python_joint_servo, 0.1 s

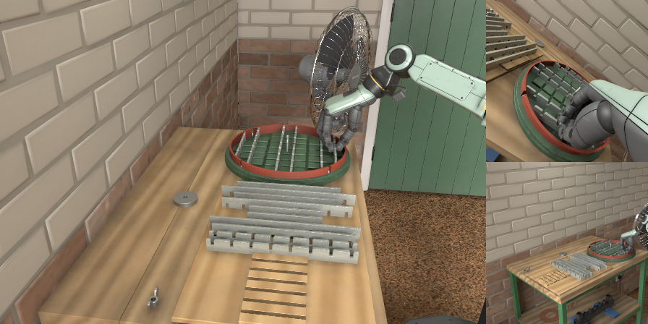R joints 59 -13 116 27 -72 -43, 365 -274 39, 7 -3 -100, 95 -31 7, 0, tips 20 49 147, 30 67 149, 8 67 149, -14 52 67. Torso joints 768. Base. Camera 776 733 514, -14 -88 -44, -99 16 -1
arm.servo_j([1.037, -0.222, 2.025, 0.473, -1.254, -0.743])
arm.gripper.move(0.000)
arm.move_thumb(0.020, 0.049, 0.147)
arm.move_index(0.030, 0.067, 0.149)
arm.move_middle(0.008, 0.067, 0.149)
arm.move_ring(-0.014, 0.052, 0.067)
torso.move(0.768)
base.move(0.000, 0.000, 0.000)

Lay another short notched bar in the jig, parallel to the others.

arm.servo_j([1.039, -0.225, 2.023, 0.475, -1.250, -0.748])
arm.move_thumb(0.021, 0.064, 0.141)
arm.move_index(0.028, 0.059, 0.146)
arm.move_middle(0.008, 0.060, 0.145)
